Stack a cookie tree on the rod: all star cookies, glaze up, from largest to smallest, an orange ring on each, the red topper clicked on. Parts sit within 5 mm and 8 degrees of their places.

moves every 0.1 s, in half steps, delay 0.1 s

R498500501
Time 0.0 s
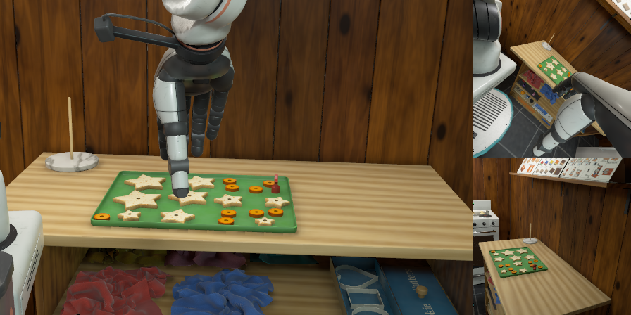C518 R481574466500600501483499599136t521485675i530648677m506649678r482650673l460647646e402477474

B505499500
B517497500
B528495500
B529495500
B519497500
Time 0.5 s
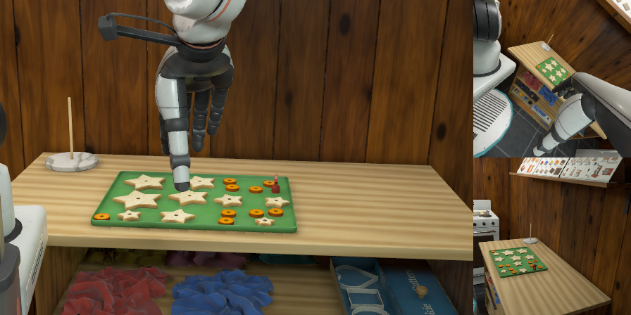C518 R481574475500600501484499599136t521485675i530648677m506649678r482650673l460647646e402477481

R500498496
hold
hold
hold
hold
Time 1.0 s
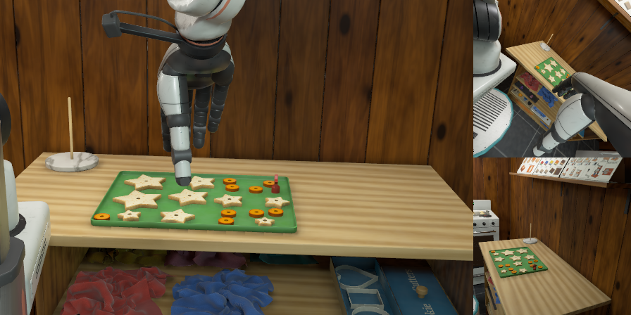C518 R481574477500600501483499599136t521485675i530648677m506649678r482650673l460647646e402477486

hold
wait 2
Ri498500500m500488500r500497501
Ri496500500m500457491r500465500l501486506
Ri493500500m501426462r501423476l505444506
Ri494500499m503432441r503419439l510414476
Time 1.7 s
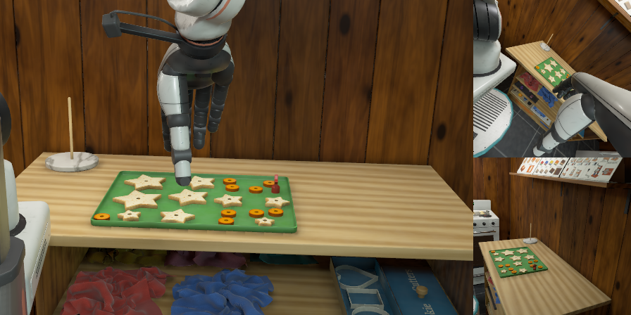C518 R481574478500600501483499599134t521485675i528648677m506630677r482639674l460643648e402477486

Rm505462442r503450431l508430440
Rm502490468r502485454l504468439
Rm500498488l501497468
Rm500499496l501501492
R499500506t500503501i499499500r500501494l501501494
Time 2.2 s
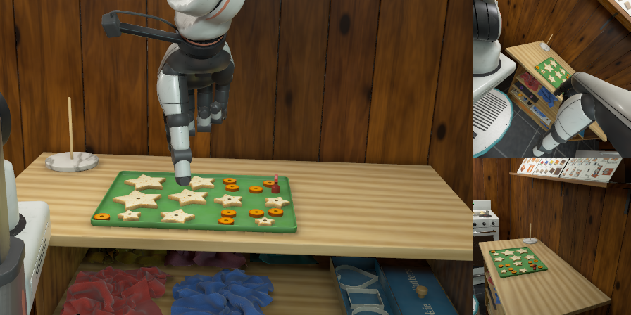C518 R481574478500600501484499599097t521484675i522643678m509563608r485556600l469554590e402477486

R495504515t500508501i499494500l500501495
R491510531t500511501i500492499
R486520553500502500500t500512500i500494498
R484528572500504500500t499512500i500497498
R480532588500504500500t500513500i500494499
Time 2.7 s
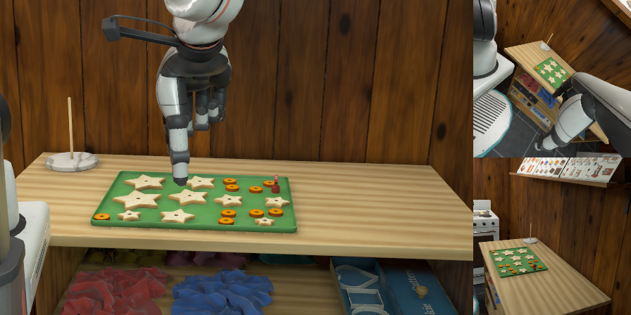C518 R479577484499600501484499599079t522496677i522631679m509561606r485557594l469556585e399477487

R476536598501504502500t500513500i500489500
R475538603501504502500t500511500i500488500
R475538603502504499500t500505500i500495500m500500499
R476536605503504498500t501516500i501485500m500500496r500501496l501500497
R477536602504504500500t500502500i500498500m500501500r501500500l501500500
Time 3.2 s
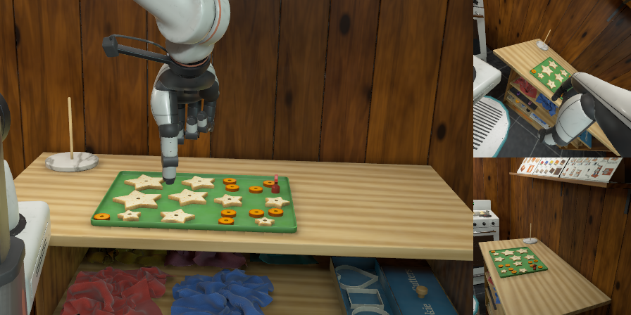C518 R474587510497600498488501599055t521514677i521619678m509562605r485557594l469556585e392477489

R477538602504506500500t500509499i500491499m500500499r500500499l501500499
R475538603t499494500i499506500m500500502r500500502l500500502
R474536601506504499500l500500501
R475536603506506499500
R477536599504506500500m500500501
